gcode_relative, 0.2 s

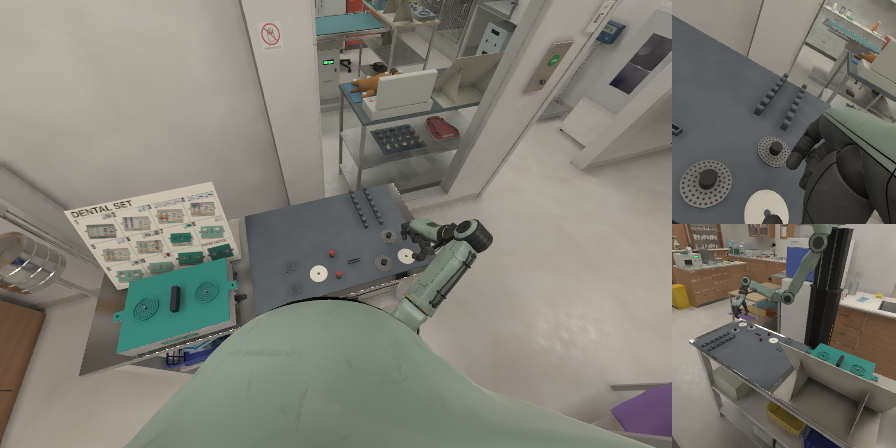R 501 -313 939, -5 17 -98, 98 19 -2, 36, tips 21 18 137, 20 94 138, 8 52 89, -14 48 80. Base. Camera 102 -9 1699, 57 -6 -82, -11 -99 0

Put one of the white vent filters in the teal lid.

G91 G1 X0.9 Y-6.6 Z-28.5 A0.2 B0.2 C-0.3 S36.6
